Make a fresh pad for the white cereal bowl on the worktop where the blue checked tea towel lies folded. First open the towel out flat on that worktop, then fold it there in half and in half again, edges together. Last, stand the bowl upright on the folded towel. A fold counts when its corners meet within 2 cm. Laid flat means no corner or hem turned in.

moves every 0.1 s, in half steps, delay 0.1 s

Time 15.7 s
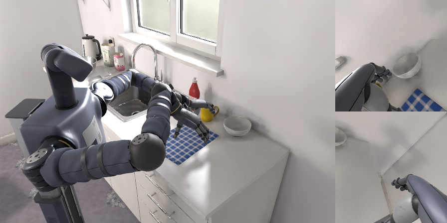C531 R519651454500600500599500489096t515488623i521606624m504606625r487607622l472604602e485603376 L545685541533594514414535463090t515505625i521398626m503401626r488402622l473403606e448642581

L438516479487476522500r500496500
L441520480487476522500
L439528481487476522500
L438534479489478520500
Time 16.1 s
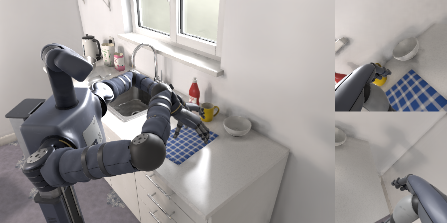C531 R519651454500600500599500489096t515488623i521606624m504606625r487607622l472604602e485603376 L531689536516598508418517445096t515512623i521397625m503394625r487393622l473399604e450643580

L449534481490482516500
L461530485492486513500e506502497
L475522492496490511500
L483514496497494507500
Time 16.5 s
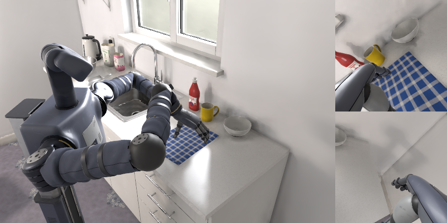C531 R519651454500600500599500489096t515488623i521606624m504606625r487607622l472604602e485603376 L519696532503600502426503433096t515512623i521397625m503394625r487393622l472399604e451645580

hold
hold
hold
hold
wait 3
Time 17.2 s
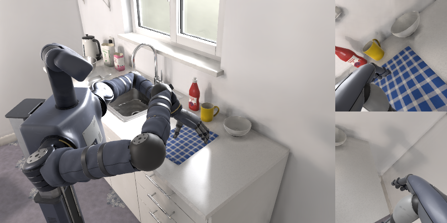C531 R519651454500600500599500489096t515488623i521606624m504606625r487607622l472604602e485603376 L517698532500600500428500431096t515512623i521397625m503394625r487393622l472398604e451645580

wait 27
Ll500498499
hold
hold
hold
hold
hold
hold
hold
hold
hold
hold
hold
L500506500
L498512500
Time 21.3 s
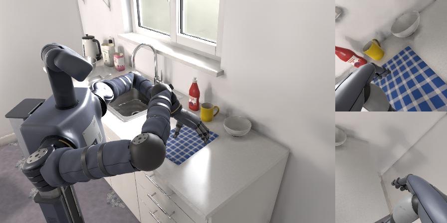C531 R519651454500600500599500489096t515488623i521606624m504606625r487607622l472604602e485603376 L517698532500600500428500431096t515512623i521396625m503394625r487393622l472396602e451645579

L498518500
L498524500
L498528500
L500530502502500498500
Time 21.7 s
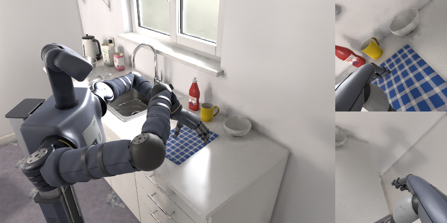C531 R519651454500600500599500489096t515488623i521606624m504606625r487607622l472604602e485603376 L517702532500600500428500431096t515512623i521396625m503394625r487393622l472396602e451646579

L502532500
L500532498
L500526498
L500520500
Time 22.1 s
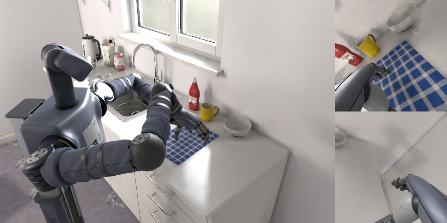C531 R519651454500600500599500489096t515488623i521606624m504606625r487607622l472604602e485603376 L517709532501600501428501431096t515512623i521396625m503394625r487393622l472396602e451649579

L498512500
L498506500
hold
hold
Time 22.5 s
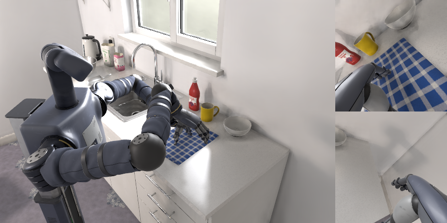C531 R519651454500600500599500489096t515488623i521606624m504606625r487607622l472604602e485603376 L517712532501600501428501431096t515512623i521396625m503394625r487393622l472396602e451650578

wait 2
L498500500
L496502503502502500500
L493502507502506500500
L490502512500508500500
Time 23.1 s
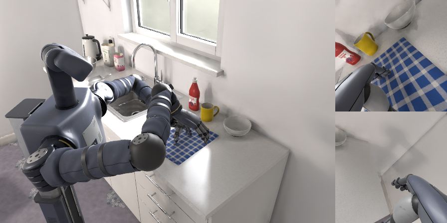C531 R519651454500600500599500489096t515488623i521606624m504606625r487607622l472604602e485603376 L516712532501600502427502432096t515512623i521396625m503394625r487393622l472396602e451650579

L488502514500510500500
L490500514500510498500
L490500514500512498500
L490500512500512500500
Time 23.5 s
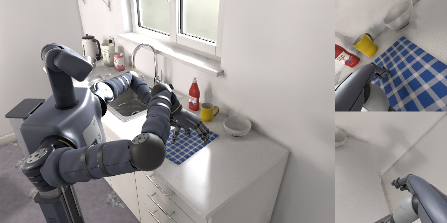C531 R519651454500600500599500489096t515488623i521606624m504606625r487607622l472604602e485603376 L514713535502600502422502438096t515512623i521396625m503394625r487393622l472396602e446646581

L494500511500510500500
L495500509498508500500
L497500505
L496500503500502500500
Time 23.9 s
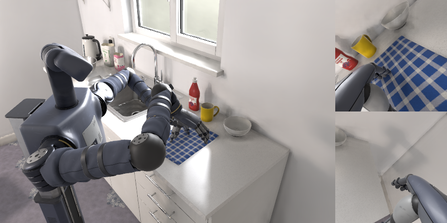C531 R519651454500600500599500489096t515488623i521606624m504606625r487607622l472604602e485603376 L512713537502600501418502443096t515512623i521396625m503394625r487393622l472396602e442641583

L498500502
hold
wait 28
L500502500
L500504500
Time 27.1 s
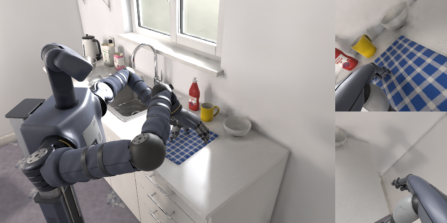C531 R519651454500600500599500489096t515488623i521606624m504606625r487607622l472604602e485603376 L512713538502600501417502444096t515512623i521396625m503394625r487393622l472396602e441641583

L500504500
L498504500
hold
R500500500 L500504500m501500501
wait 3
Lt500499500
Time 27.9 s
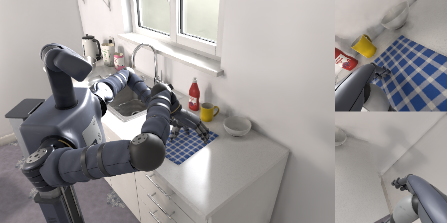C531 R519651454500600500599500489096t515488623i521606624m504606625r487607622l472604602e485603376 L512713538502600501417502444096t515513623i521396625m504394626r487393622l472396602e441641583

hold
Lm501499500
hold
Lt500498500
hold
Lt500497500
Lt501497501
Lt501496501
Lt501497501
Lt501496501
Lm500501500
hold
Lt500498500
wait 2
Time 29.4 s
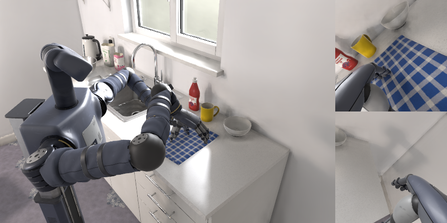C531 R519651454500600500599500489096t515488623i521606624m504606625r487607622l472604602e485603376 L512713538502600501417502444096t515509623i521396625m504393625r487393622l472396602e441641583

Lt501498501
hold
hold
Lm500501501
hold
Lt500499500
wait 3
L496506503500502500500m499501500
L495506505500506500500
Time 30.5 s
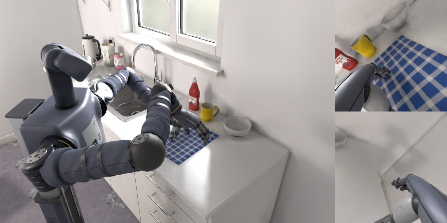C531 R519651454500600500599500489096t515488623i521606624m504606625r487607622l472604602e485603376 L512713538502600501417502444096t515509623i521396625m504394626r487393622l472396602e441641583

L493506509500508502500
L492506511500508502500m500501500
L490506514500510500500
L488506514500510500500m500501500
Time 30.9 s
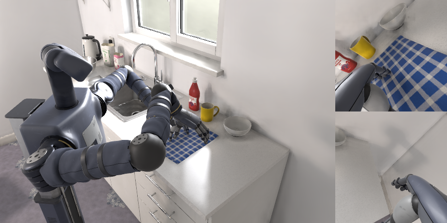C531 R519651454500600500599500489096t515488623i521606624m504606625r487607622l472604602e485603376 L511713539502600501414502449096t517509623i521396625m504394625r487393622l472396602e439638584

L488506514500510502500
L488506512500512502500t498498501
L490506512500510500500
L492506511500508500500
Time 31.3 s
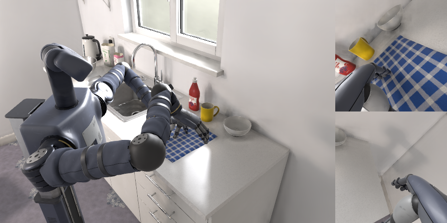C531 R519651454500600500599500489096t515488623i521606624m504606625r487607622l472604602e485603376 L509713542502600501410502456096t517509623i521396625m504393625r487393622l472396602e435634585

L493506509500506500500t497498500
L495506507
L497506505500502500500
hold
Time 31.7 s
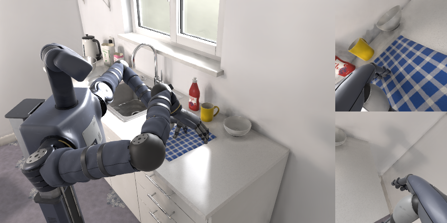C531 R519651454500600500599500489096t515488623i521606624m504606625r487607622l472604602e485603376 L508713543502600501409502459096t516509623i521396625m504393625r487393622l472396602e433631585

Lt497499500
hold
hold
hold
hold
Lm500502501
hold
hold
Lt499499500
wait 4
Lt499498500
hold
Lt499499500
hold
hold
Lm500501500
hold
Lt500499501
Lm499501500
hold
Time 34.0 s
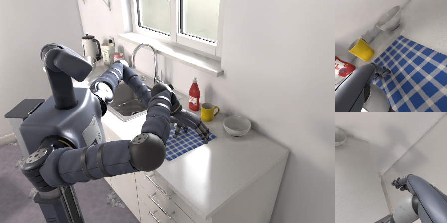C531 R519651454500600500599500489096t515488623i521606624m504606625r487607622l472604602e485603376 L508713543502600501409503460096t515509623i521396625m504394625r487393622l472396602e433630586

Lt500498500
Lt500499500
hold
hold
hold
hold
hold
hold
hold
hold
hold
Lm500501501
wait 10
Lm500501500
hold
hold
L498506500
L496506503500502502500
L495506507500506502500
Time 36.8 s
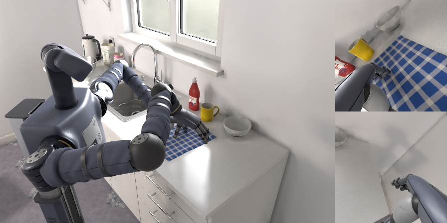C531 R519651454500600500599500489096t515488623i521606624m504606625r487607622l472604602e485603376 L508713543502600501409502460096t515509623i521396625m504394625r487393622l472396602e433630586

L494506513500510500500m500502500
L491506520500516500500
L489506524500520500500
L488506528500522500500
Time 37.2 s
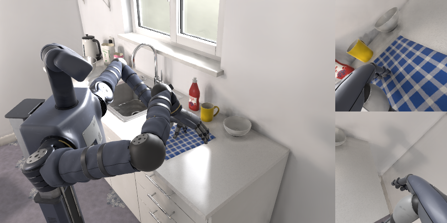C531 R519651454500600500599500489096t515488623i521606624m504606625r487607622l472604602e485603376 L507713545502600501406502467096t517509623i521396625m504394625r487393622l472396602e431627586

L488504528500524500500t498499500
L488504528500524500500e473472498
L488504526500524500500t497499500e475476498
L488504526500524500500
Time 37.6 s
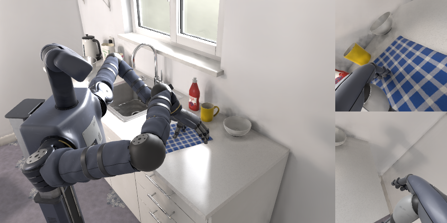C531 R519651454500600500599500489096t515488623i521606624m504606625r487607622l472604602e485603376 L505713551502600501401502484096t517509623i521396625m504394625r487393622l472396602e425620586

L490506528500526500500m500500501
L492506529500526500500
L492506527500524500500
L492506527500524502500t498498501
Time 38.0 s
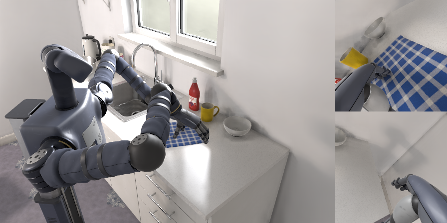C531 R519651454500600500599500489096t515488623i521606624m504606625r487607622l472604602e485603376 L503713556502600500400502503096t516509623i521396625m504393625r487393622l472396602e422614585

L492506527500524502500m499502500
L494506529500524500500
L494504529500524500500t498499500m499503501
L494504527500524500500m499503501
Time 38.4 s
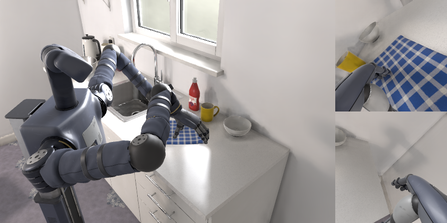C531 R519651454500600500599500489096t515488623i521606624m504606625r487607622l472604602e485603376 L501713561502600500402502521096t516509624i521395625m504393625r487393622l472396602e425607583

L494506527500524500500
L496506527500526500500
L498506527500526500500
L498504525500524500500
